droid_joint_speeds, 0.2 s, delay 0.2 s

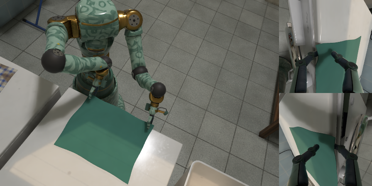R joints 118 16 -121 134 74 -96 -19, 332 -94 15, 46 -46 -76, -54 54 -65, 24, tips 0 -17 96, 0 17 97. L joints 45 3 -2 95 21 -94 145, 543 117 15, 58 -31 -75, 50 -59 63, 20, tips 0 16 97, 0 -14 97. Torso joints 284. Camera 909 -210 974, -47 30 -83, 33 93 15

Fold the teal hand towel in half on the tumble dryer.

[0.00, 0.00, 0.00, 0.00, 0.00, 0.00, 0.00, 0.90, 0.000, 0.016, 0.000, 0.000, -0.014, 0.000, 0.00, 0.00, 0.00, 0.00, 0.00, 0.00, 0.00, 0.90, 0.000, -0.014, -0.002, 0.000, -0.005, -0.003, 0.000]
